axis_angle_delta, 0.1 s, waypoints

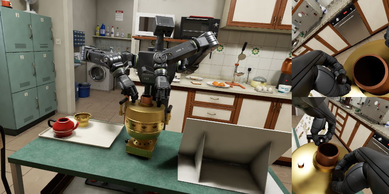R 554 -63 279, -23 31 -93, 80 59 0, 20, tips 12 23 104, 20 55 105, 6 56 105, -8 36 47, -18 35 42. L 568 58 279, 0 1 -100, -95 -32 0, 21, tips 13 -22 104, 20 -54 105, 5 -57 105, -8 -34 55, -18 -33 49. Base. Camera 1371 96 532, -95 -12 -29, -15 99 8

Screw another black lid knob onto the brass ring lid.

right position: 0.0 0.1 0.0; rotation: -0.28 -0.04 0.96 0.5; gripper: 0.6; thumb: 0.1 1.5 -0.5; index: -0.1 -0.7 -0.2; middle: 0.0 -0.8 -0.2; ring: 0.0 0.0 0.0; little: 0.1 -0.1 0.1
left position: -0.1 0.0 0.0; rotation: -0.01 0.01 -1.00 57.6; gripper: 0.4; thumb: 0.1 -1.7 -0.5; index: -0.1 0.7 -0.2; middle: -0.1 1.1 -0.3; ring: 0.0 0.0 -0.3; little: 0.1 0.0 -0.2
base: 0.1 0.0 0.0
